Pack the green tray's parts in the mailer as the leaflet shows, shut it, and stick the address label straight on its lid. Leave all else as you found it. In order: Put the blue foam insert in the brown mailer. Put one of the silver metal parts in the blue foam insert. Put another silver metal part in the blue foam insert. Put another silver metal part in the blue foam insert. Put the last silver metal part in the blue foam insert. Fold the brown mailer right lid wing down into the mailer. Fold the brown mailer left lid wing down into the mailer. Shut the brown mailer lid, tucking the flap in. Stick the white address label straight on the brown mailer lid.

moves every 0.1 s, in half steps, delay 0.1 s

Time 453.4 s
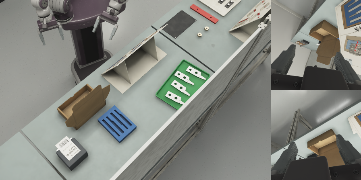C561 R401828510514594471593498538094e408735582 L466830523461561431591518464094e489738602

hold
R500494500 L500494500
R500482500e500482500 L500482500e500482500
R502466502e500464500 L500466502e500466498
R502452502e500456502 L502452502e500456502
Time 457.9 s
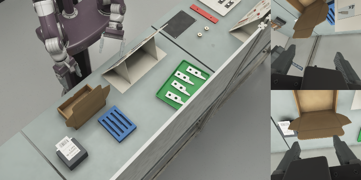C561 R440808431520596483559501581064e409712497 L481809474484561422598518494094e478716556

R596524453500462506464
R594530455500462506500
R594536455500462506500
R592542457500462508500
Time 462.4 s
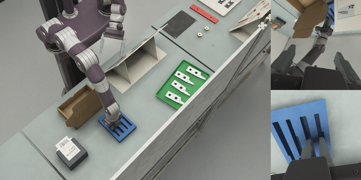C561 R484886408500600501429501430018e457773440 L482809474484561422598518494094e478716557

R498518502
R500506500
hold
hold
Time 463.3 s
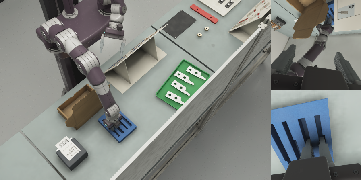C561 R485890408500600500429501430018e457777440 L482809474484561422598518494094e478716557

hold
R500498502500500500495 L498498502500500500462
hold
hold
R500498502500500500504
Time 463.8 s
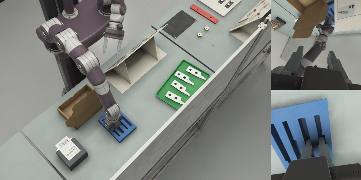C561 R485890408500600500429501430017e457777440 L482809474484561422598518494056e478716557

R500490502 L506504502500498500500
R498476502 L520512498502494500500
R502456502500504500500 L534520494504490500500
R508434506504512498500 L544528490506486500500
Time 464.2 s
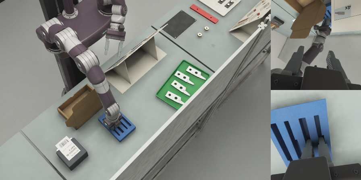C561 R485887408500600500428501430015e457775440 L485811473486562423598518497056e479717555

R516420508508522496500 L550532490508484500500
R522416512510530494500 L552532490508482500500
R524414512512534492507 L552532490508482500500
R526412512512534490500 L552532492508484500500
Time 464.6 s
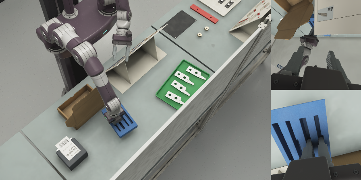C561 R489870410504600505417506444015e455763443 L496818470495566425598519509056e483719547

R528412512512536490500 L552532492508482500500
R526414514514536492500 L552532490506482500500
R526414512512534492500 L552532490506482498500
R526412512512536492500 L552532492508482498500
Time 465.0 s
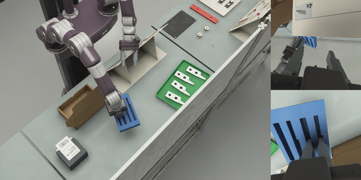C561 R494852412513599511406516469014e452752446 L507826468503570429596519522056e489723540

R520414516512536492500 L552532492508484500500
R514418520510536492500 L552532492508484500500
R506422526508536496500 L552532490508482500500
R498424534506538498500 L552532490508482498500
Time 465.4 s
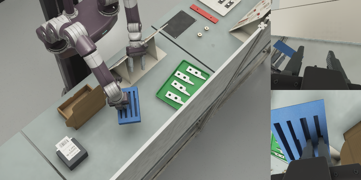C561 R498834415521597513403522497014e448742451 L518833466511574434592517535056e494728533

R488428540504538500500 L552532492508482498500
R476434548504538504500 L552530492506482500500
R466442556502536508500 L552530492506484500500
R456448562500536510500 L552530490508484498500
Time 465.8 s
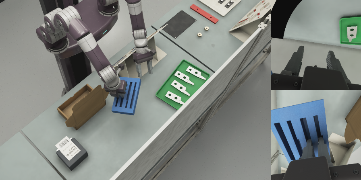C561 R495819424523597508405521525014e441730462 L530841463518578440587516547056e500734527

R444454568500536512500 L552530490508482498500
R434462572498534516500 L552530492508482500500
R427468576498532518500 L552530492506482500500
R423474579496532518500 L552530490506482500500
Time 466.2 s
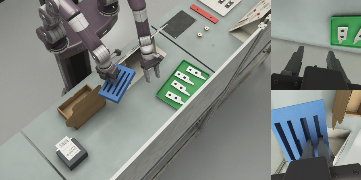C561 R482811438516599501414513549014e431719477 L541848461524582448580513558056e505741522

R421482579496530520500 L552530490508484500500
R419490579498530520500 L552530490508484498500
R419502579498528520500 L554530490508482498500
R419518577498526518500 L552530490508482500500
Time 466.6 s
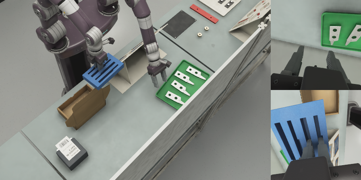C561 R466807455502600495426505567014e418714491 L552856459530585456573510568056e510749518

R426540567498520514500e470494522 L554528490506484500500
R436566554500514510500e496498504 L554528492506484498500
R452586538 L554530490508484498500
R468598522504500500500 L554532490508482498500
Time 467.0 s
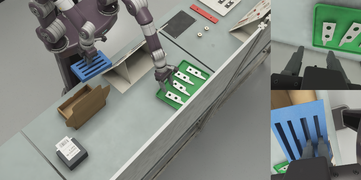C561 R451819468492599493435500576014e412713497 L563863457534587465564506577056e513762516

R478602510504496496500e564526458 L552530490506482500500
R484604502504494494500 L550530492506484500500
R488604498502492494500 L542532492506486498500
R492604496502490492500 L534534494504490498500
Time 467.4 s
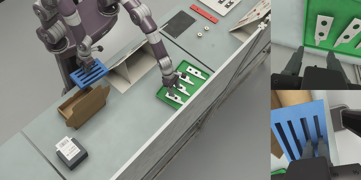C561 R446842469494600497433498574014e426718487 L574871455537589474554502584056e518774512

R492606496504490492500 L522538496504492498500
R492606498504490492500 L510538498
R492580498502492492500 L500528500
R494534500 L498510502
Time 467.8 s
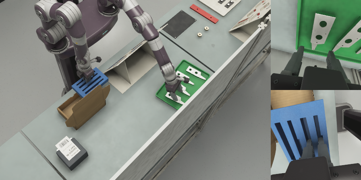C561 R445865468499600501427499569014e439736474 L579880454539590478550499587056e520785510

hold
hold
hold
hold
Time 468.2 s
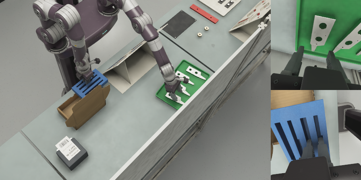C561 R445867468500600500427500568014e437741474 L578880454539589478550499587056e520787510

R498500500
R498502500
hold
hold
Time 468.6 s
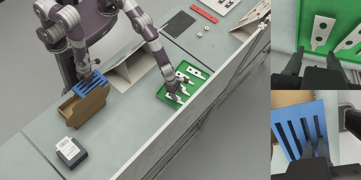C561 R445868468500600500427500568014e437741474 L579880454539589478550499587056e520787510

hold
R490500484 L498504502
R478502464498500500500 L500510504
R470504446 L500516504498502500500
R468504434 L500518504
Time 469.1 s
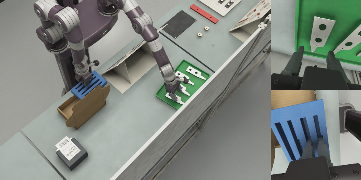C561 R443868464501600500427500568014e436741470 L579882454539589478550499587056e521788510

R464504430 L500518506
R464504430 L500518504
R468510438 L498514502
R472520448 L498512502
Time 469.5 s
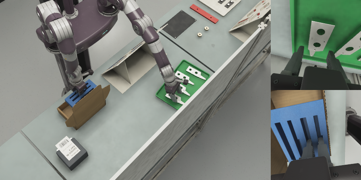C561 R436870450501600500427501568014e431743457 L579886455539589477551500586056e521791510

R484536468 L500510502
R494550488 L500510504
R500556500 L500510504
R500556502 L500508502
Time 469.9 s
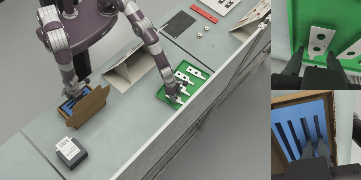C561 R432878442501600500427500568014e428751450 L579889455539589477551500586056e521794510

R500546502 L498508502
R500532502 L498510502
R500514502
R500502502
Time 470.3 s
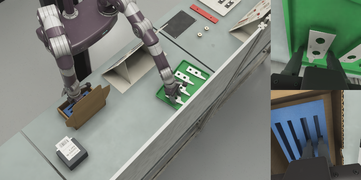C561 R432889442500600500427500568014e428762451 L579892455539589477551500586056e522796509

hold
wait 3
R498498504
hold
hold
